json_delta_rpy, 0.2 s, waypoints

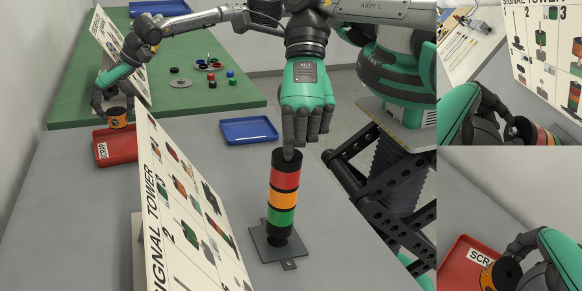R 751 -93 109, -1 -1 -100, 99 11 -1, 43, tips 15 17 124, 24 76 125, 6 75 126, -10 43 56, -22 42 51. L 433 300 216, 1 0 -100, -27 -96 -1, 11, tips 15 -29 125, 16 -65 125, 6 -43 74, -10 -40 66, -21 -39 59. Base. Camera 614 761 518, -12 -84 -53, -99 15 -1

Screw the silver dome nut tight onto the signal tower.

{"right": {"position": {"x": -0.8, "y": -0.4, "z": 1.0}, "rotation": {"roll": 0.0, "pitch": 0.0, "yaw": 0.8}, "grip": 0.29, "thumb": {"thumb_x": 0.9, "thumb_y": 14.6, "thumb_z": -2.5}, "index": {"index_x": -0.9, "index_y": -7.4, "index_z": -1.1}, "middle": {"middle_x": -0.3, "middle_y": -7.4, "middle_z": -2.4}, "ring": {"ring_x": -0.1, "ring_y": 0.2, "ring_z": -0.2}, "little": {"little_x": 0.3, "little_y": 0.0, "little_z": 0.1}}, "left": {"position": {"x": -0.2, "y": 0.7, "z": 0.1}, "thumb": {"thumb_x": -0.1, "thumb_y": -0.1, "thumb_z": 0.0}, "index": {"index_x": -0.1, "index_y": 0.3, "index_z": -0.1}, "middle": {"middle_x": -0.1, "middle_y": 0.0, "middle_z": -1.1}, "ring": {"ring_x": -0.8, "ring_y": 0.1, "ring_z": -0.4}, "little": {"little_x": 0.2, "little_y": 0.1, "little_z": -0.1}}, "base": {"forward": 0.5, "left": 0.1, "turn_left": 0.0}}
